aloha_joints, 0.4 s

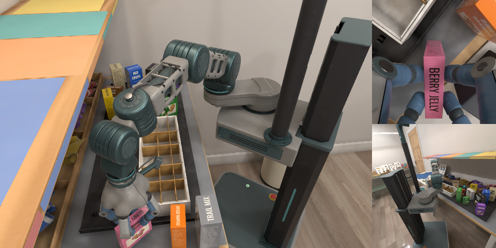R joints -39 -54 57 50 0 73 -30, 156 631 110, 0 1 -100, -55 84 1, 33, tips 0 -26 156, 26 0 156, 0 26 157, -26 0 156. Torso joints 592. Base. Camera -158 868 704, 42 -66 -62, -85 -53 -1
[-0.687, -0.944, 0.988, 0.867, -0.003, 1.276, -0.517, 0.21, 0.000, -0.026, 0.156, 0.026, 0.000, 0.156, 0.000, 0.026, 0.157, -0.026, 0.000, 0.156, 0.592, 0.000, 0.000, 0.000]

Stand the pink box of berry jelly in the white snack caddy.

[-0.512, -1.164, 0.752, 1.063, 0.024, 1.337, -0.708, 0.11, 0.000, -0.015, 0.151, 0.008, 0.000, 0.148, 0.000, 0.006, 0.148, -0.008, 0.000, 0.148, 0.591, 0.000, 0.000, 0.000]
